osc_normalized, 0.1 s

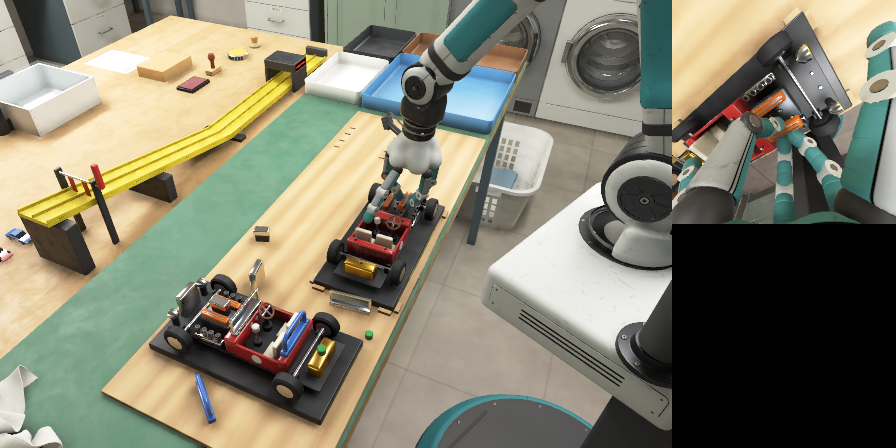R 443 69 97, 5 3 -100, -92 -38 -6, 8, tips 0 -12 146, 111 -36 130, 6 10 146, -7 10 147, -112 -36 129. Base. Camera -86 715 730, 57 -50 -65, -66 -75 0

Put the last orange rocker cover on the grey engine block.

[-0.003, 0.001, -0.001, 0.000, 0.000, 0.000, 1.00, 0.000, 0.000, 0.000, 0.000, 0.000, 0.000, 0.000, 0.000, 0.000, 0.000, 0.000, 0.000, 0.000, 0.000, 0.000, 0.000, 0.000, 0.000]
